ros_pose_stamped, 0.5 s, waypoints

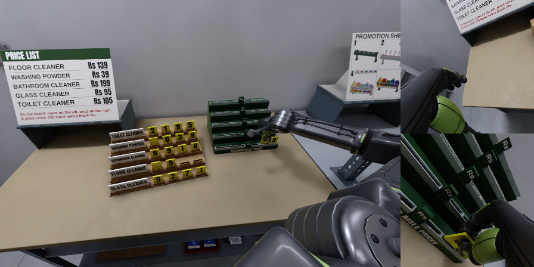R 367 -620 80, -8 -34 -94, 90 -43 9, 1, tips 15 38 124, 24 54 125, 6 53 125, -10 43 56, -22 42 51. L 450 275 335, 0 0 -100, -100 0 0, 96, tips 15 12 123, 21 -106 124, 4 -106 125, -13 -107 122, -28 -104 102. Base. Head -36 40. Camera 90 -51 569, 62 -45 -64, -59 -81 0
right_pose: {position: {x: 0.3669, y: -0.6196, z: 0.0802}, orientation: {x: 0.838, y: 0.516, z: -0.125, w: 0.129}}
right_gripper: {position: 0.0008}
right_thumb: {thumb_x: 0.0149, thumb_y: 0.0376, thumb_z: 0.1237}
right_index: {index_x: 0.0239, index_y: 0.0535, index_z: 0.1253}
right_middle: {middle_x: 0.0062, middle_y: 0.0533, middle_z: 0.1251}
right_ring: {ring_x: -0.0101, ring_y: 0.0433, ring_z: 0.0556}
right_little: {little_x: -0.0220, little_y: 0.0421, little_z: 0.0508}
left_pose: {position: {x: 0.4499, y: 0.2748, z: 0.3354}, orientation: {x: 0.707, y: -0.707, z: -0.001, w: 0.001}}
left_gripper: {position: 0.0960}
left_thumb: {thumb_x: 0.0151, thumb_y: 0.0120, thumb_z: 0.1231}
left_index: {index_x: 0.0211, index_y: -0.1057, index_z: 0.1242}
left_middle: {middle_x: 0.0040, middle_y: -0.1062, middle_z: 0.1253}
left_ring: {ring_x: -0.0125, ring_y: -0.1069, ring_z: 0.1215}
left_little: {little_x: -0.0281, little_y: -0.1044, little_z: 0.1022}
base: {forward: 0.0000, left: 0.0000, turn_left: 0.000}
head: {pan: -0.625, tilt: 0.698}

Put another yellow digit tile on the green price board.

right_pose: {position: {x: 0.3669, y: -0.6194, z: 0.0750}, orientation: {x: 0.838, y: 0.516, z: -0.125, w: 0.129}}
right_gripper: {position: 0.0000}
right_thumb: {thumb_x: 0.0160, thumb_y: 0.0466, thumb_z: 0.1205}
right_index: {index_x: 0.0229, index_y: 0.0493, index_z: 0.1238}
right_middle: {middle_x: 0.0056, middle_y: 0.0488, middle_z: 0.1232}
right_ring: {ring_x: -0.0102, ring_y: 0.0436, ring_z: 0.0554}
right_little: {little_x: -0.0216, little_y: 0.0421, little_z: 0.0507}
left_pose: {position: {x: 0.4494, y: 0.2754, z: 0.3355}, orientation: {x: 0.707, y: -0.707, z: 0.000, w: 0.001}}
base: {forward: -0.0001, left: 0.0000, turn_left: 0.000}
